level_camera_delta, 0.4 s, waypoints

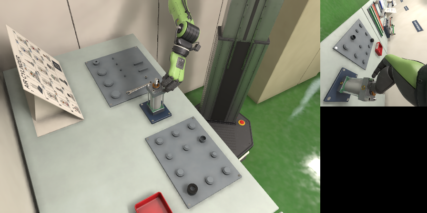R 40 723 704, -56 83 -2, 16 8 -98, 9, tips 15 30 124, 15 64 125, 6 44 74, -10 40 66. Base. Camera 881, 2 77 64, 100 -3 0

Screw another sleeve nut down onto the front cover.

R501501500501485508493t501505499i501494499m500500500r500500499 B500500500
